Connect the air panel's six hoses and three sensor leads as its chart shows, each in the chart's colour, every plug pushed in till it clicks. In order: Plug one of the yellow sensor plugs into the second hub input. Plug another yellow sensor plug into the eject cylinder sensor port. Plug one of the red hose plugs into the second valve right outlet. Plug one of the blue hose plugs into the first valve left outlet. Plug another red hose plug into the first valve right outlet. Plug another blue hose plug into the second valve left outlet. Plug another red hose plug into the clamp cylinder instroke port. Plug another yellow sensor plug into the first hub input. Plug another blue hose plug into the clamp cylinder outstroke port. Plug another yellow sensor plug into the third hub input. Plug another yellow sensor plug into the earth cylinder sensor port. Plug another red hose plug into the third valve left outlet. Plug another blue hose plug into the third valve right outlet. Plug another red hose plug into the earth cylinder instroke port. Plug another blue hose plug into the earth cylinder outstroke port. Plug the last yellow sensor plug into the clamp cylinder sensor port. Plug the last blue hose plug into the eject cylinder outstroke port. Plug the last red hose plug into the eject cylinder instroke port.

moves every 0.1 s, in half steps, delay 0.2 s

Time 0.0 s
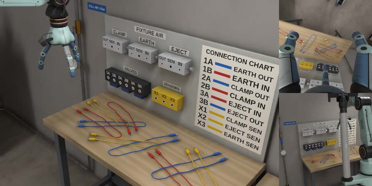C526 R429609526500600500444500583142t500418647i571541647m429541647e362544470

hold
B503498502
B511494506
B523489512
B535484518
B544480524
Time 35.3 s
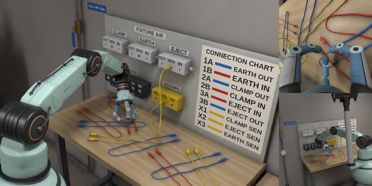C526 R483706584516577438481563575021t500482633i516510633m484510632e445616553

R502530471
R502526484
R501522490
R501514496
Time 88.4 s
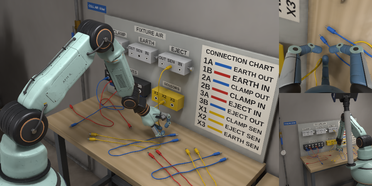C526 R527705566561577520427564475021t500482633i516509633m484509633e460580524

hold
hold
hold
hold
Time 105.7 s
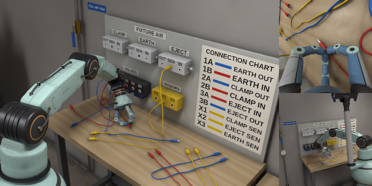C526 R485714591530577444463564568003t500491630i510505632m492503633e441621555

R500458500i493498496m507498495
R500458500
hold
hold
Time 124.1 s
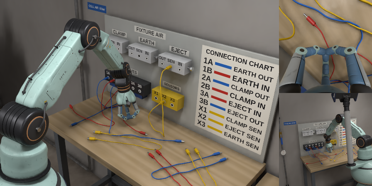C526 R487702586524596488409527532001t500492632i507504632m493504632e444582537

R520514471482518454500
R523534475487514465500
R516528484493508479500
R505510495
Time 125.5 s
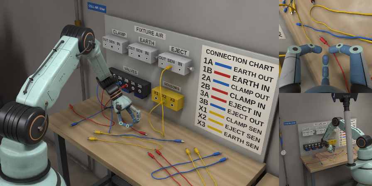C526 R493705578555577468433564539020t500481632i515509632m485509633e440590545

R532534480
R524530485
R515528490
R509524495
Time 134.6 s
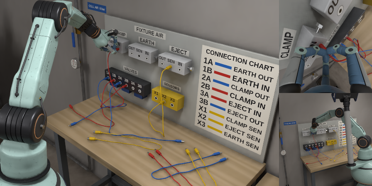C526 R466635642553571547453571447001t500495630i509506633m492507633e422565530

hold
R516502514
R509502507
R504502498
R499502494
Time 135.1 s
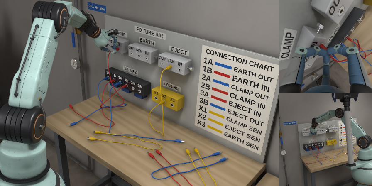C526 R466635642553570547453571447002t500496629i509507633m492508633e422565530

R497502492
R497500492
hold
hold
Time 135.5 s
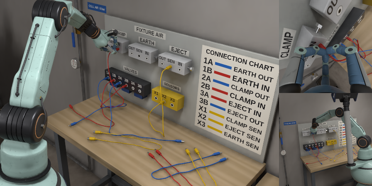C526 R465635641553570548453571448001t500493631i509503633m491504634e422564529

hold
R498500498t500503498i490496493m510496492
Rt500497500i497500496m503500496
Rt500491501i504505498m496504498
Rt500489502i507506499m493506499
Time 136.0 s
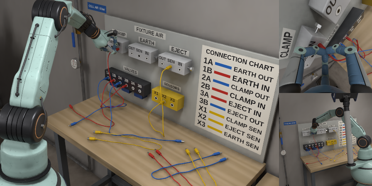C526 R465635641553570547453571448001t500493631i509503633m491503634e421564529

Ri508507500m492507500
Ri505503501m494504501
Rm498501501
hold
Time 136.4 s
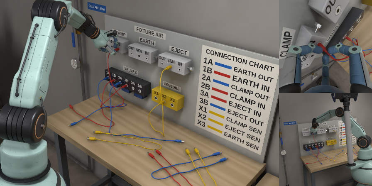C526 R465635641553570547453571448020t500482633i516509632m484509632e421564529

R490488487
R469468466500498498500
R456458441497484492500
R454466423490464481500
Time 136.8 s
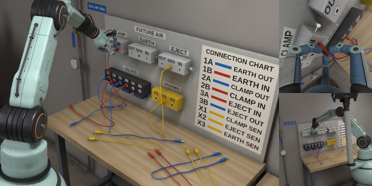C526 R462632637553570548454571447020t500482633i516509632m484509633e420560525

R462482412484446470500
R472500411484436466500
R482520408484434472500
R492536406486438484500
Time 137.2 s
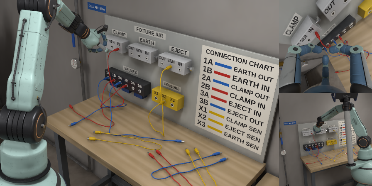C526 R454627620547565560490571431020t500482633i516509632m484509633e418548505

R500554405490448501500
R508570406495462521500
R515584411494468529500
R520592419492466529500
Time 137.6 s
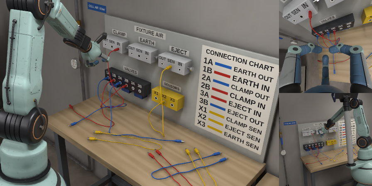C526 R453640598518569570520567429020t500482633i516509632m484509633e419543489

R521598427489454522500
R522596437485440510500
R524592449484432502500
R522592455486426500500
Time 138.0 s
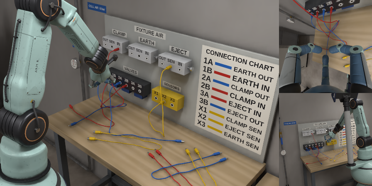C526 R456660582484575564539564434020t500482633i516509632m484509633e428547495

R521592463488424502500
R519592471490426503500
R517594478491430505500
R514600482491432507500
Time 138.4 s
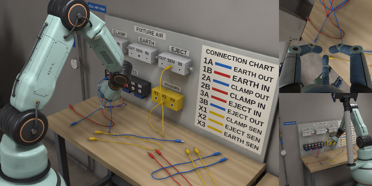C526 R459678575456579543566561456020t500482633i516509632m484509633e447560510

R509606489491440509500
R501608496493452507500
R496582499495470505500
R496538501
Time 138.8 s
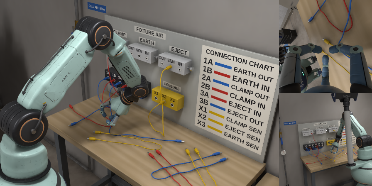C526 R460700571438577514576563484020t500482633i516509632m484509633e462582525

R498508500500498498500
hold
R500500500
R490508501500502500500
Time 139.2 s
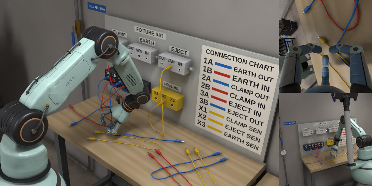C526 R460705571437577510576563488020t500482633i516509632m484509633e463587527

R474522503
R465532507500502500500
R469532508
R478528503500502500500
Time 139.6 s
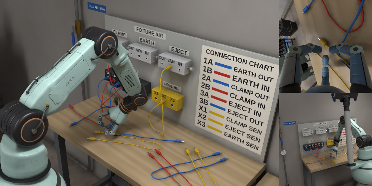C526 R455709572437577511576564487020t500482633i516509632m484509633e462588529

R486526502
R492518501
Rm500501500
R496508501t500506500i496499501m505499500
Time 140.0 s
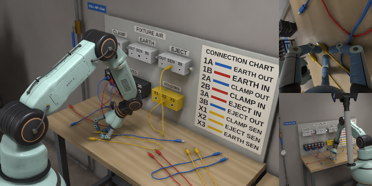C526 R452714572438578511576563486019t500482633i516507632m484507632e462591531

hold
hold
Rt500499500i495499500m505499500
Ri495499500m504498500
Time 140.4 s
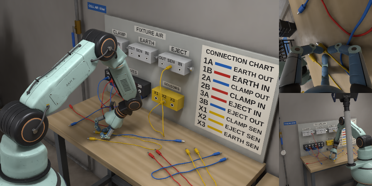C526 R452714572438577511576563486011t500486632i513506633m488506632e462591531

Ri495499500m504498500
Ri495499500m500501500
Rt500502499i496500498m504500498
Rt500505498i495499496m505499496
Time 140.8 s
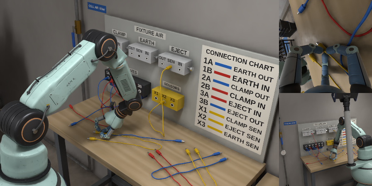C526 R452714572438577511576563486009t500484632i510504633m490504633e462591531

hold
Ri496499497m505499497
R498504500t500503499
R498502502
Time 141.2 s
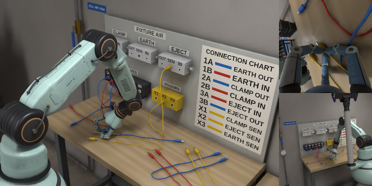C526 R452714572438577511576563486007t500486631i509504632m491504632e462591531

hold
R500498500
R500490500t500503499i494498496m506497496
R500476502t500504499m507497496
R500458502t500504498i492497495m508497495
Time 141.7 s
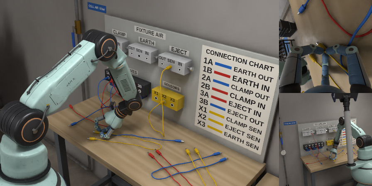C526 R452713572437577511576564486006t500486631i509504632m491504632e462590531

R500460500t500504498m509496494
R498478500t500504498i490496494
Rt500503499m510496494
Ri490497494
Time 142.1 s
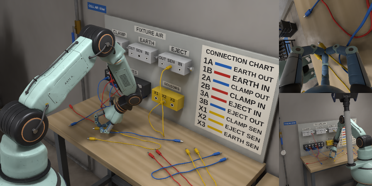C526 R452706572438577511576563486003t500490629i509503632m491503632e460585529

R502500500t500502500
hold
Rt500503499m510496493
Ri489497493m511496493
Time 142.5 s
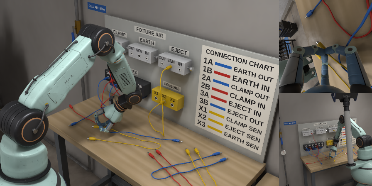C526 R452706573437577511576564486001t500491630i509502632m492502632e460585529

R502500500
hold
hold
hold
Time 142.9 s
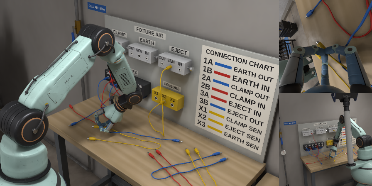C526 R452706573437577511576564486001t500491630i509502633m492502633e460585529

R501458492504516501500
R504418485506534503500
R509410479507550505500
R516426480505562509500
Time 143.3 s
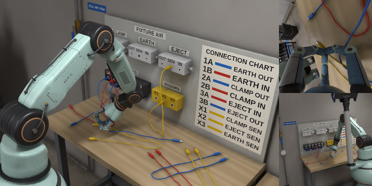C526 R453695571439576524572565476001t500491630i509502633m492502633e458577523

R524440483505570511500
R526454487504570512500
R529462488503572510500
R533468492501574510500
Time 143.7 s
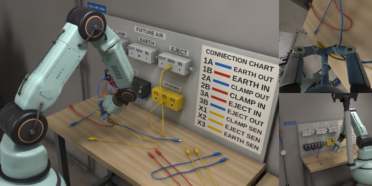C526 R458683568455570555546571447001t500491630i509502633m492502633e454564509

R538476495502574512500
R542482501502574512500
R549488506499576510500
R556494511499576510500
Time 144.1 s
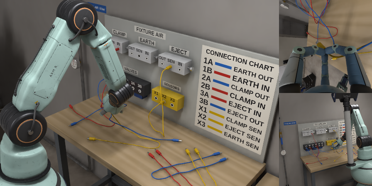C526 R466678568481567571510574433001t500491630i509502633m492502633e448557502

R563500520500574512500
R572506529502570514500
R582514540504566514500
R587518549504562512500
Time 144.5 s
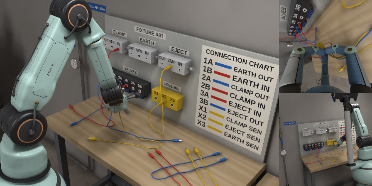C526 R481678572514567573467572439001t500491630i509502633m492502633e445556504

R586522559505552509500
R581522564505538507500
R566514558504522503500
R549504548
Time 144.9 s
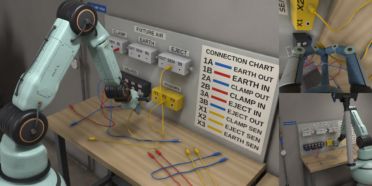C526 R500682583535567565441570459001t500491630i509502633m492502633e450563513

R526500529
hold
hold
hold
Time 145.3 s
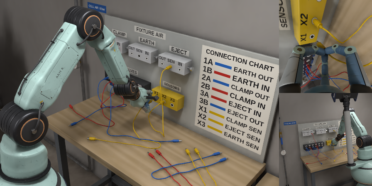C526 R506683589537567565440570462001t500491630i508502633m492502633e452567516

hold
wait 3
R498500502
hold
R500500500
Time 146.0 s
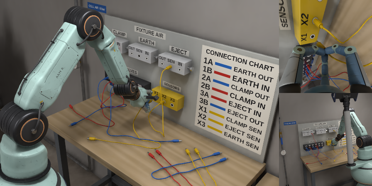C526 R506683589537567565440570462001t500491630i508502633m492502633e452567516

hold
R504498503
R512498513496500502500
R518498518495500505500
R521496520495500507500
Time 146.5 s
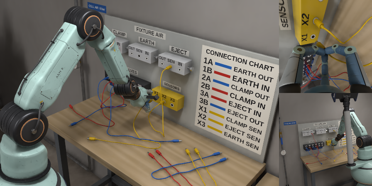C526 R507683591537567564439570462001t500491630i508502633m492502633e452567516

R516496514497500504500
hold
R502500500i489496493
hold
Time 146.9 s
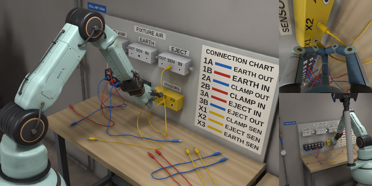C526 R510682593535570562437567460001t500491630i508502633m492502633e453568517

hold
hold
hold
hold
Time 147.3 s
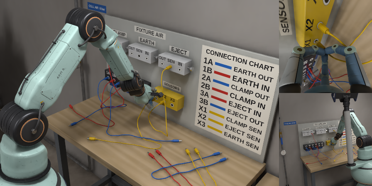C526 R510682593535570562437567460001t500491630i508502633m492502633e453568517

hold
hold
hold
R502502504
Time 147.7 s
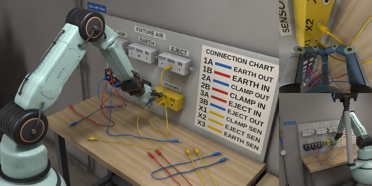C526 R510682593535570562437567460001t500491630i508502633m492502633e453568517

R503504506
R503504508
R503504510
R503502508
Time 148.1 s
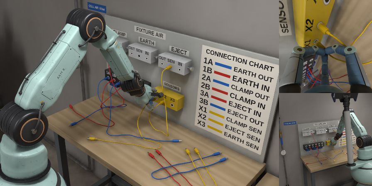C526 R511683594535570562437567460001t500491630i508502633m492502633e454569518

R505500505
R504498503
hold
hold
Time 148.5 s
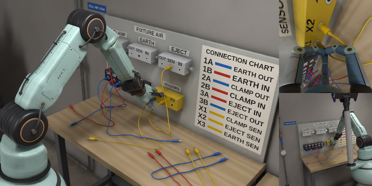C526 R512683595535570562437567460001t500491630i508502633m492502633e454570518

R505500505
R507500507
R509500509
R509500511
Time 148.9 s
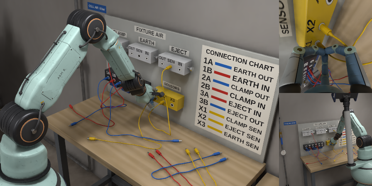C526 R512683596534570562437567460001t500492630i508502633m492503633e454570518

R512500513
R514498516t500503499m511495492
R516500518
R514500516i489495492
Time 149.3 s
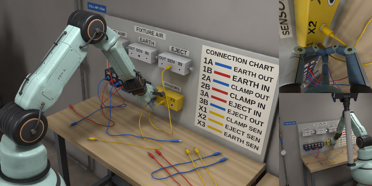C526 R513683597534570562437567459001t500492630i508503633m492504633e455571519

R516500518
R517500520
R516502518
R514502516
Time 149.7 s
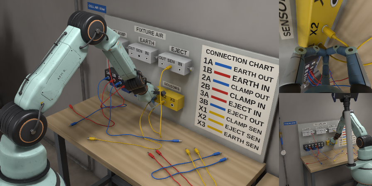C526 R514683598534571562437566459001t500495629i508506632m492507632e455571519

R507502509
R500502500
R496502497
R495502495
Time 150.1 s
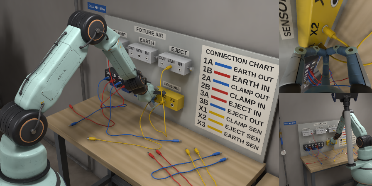C526 R513683597535570562437567460001t500494629i508505633m492505633e454571519

R495500495
R498500496
hold
hold
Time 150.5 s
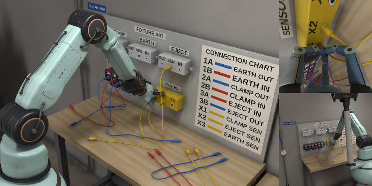C526 R513683597535570562437567460001t500492630i508502633m492503633e454570519

hold
hold
hold
hold
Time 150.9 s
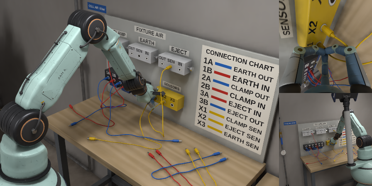C526 R513683597535570562437567460001t500492630i508502633m492503633e454570519

hold
hold
hold
hold
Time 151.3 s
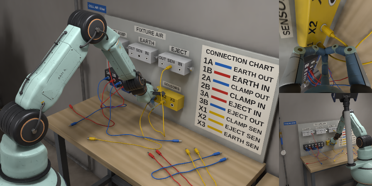C526 R513683597535570562437567460001t500492630i508502633m492503633e454570519

hold
Rt500504498m512495492
Rt500502499i491497493m510496493
Rt500497500i498501496m502501496
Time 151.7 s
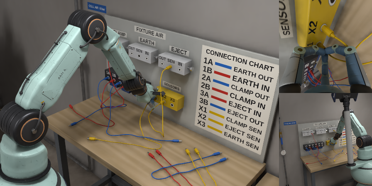C526 R513683597535570562437567460001t500492631i508502633m492503633e454570519

Rt500491502i505506499m495505499
Rt500490502i508507499m492507499
Ri509507501m491507501
Ri505503501m495504501
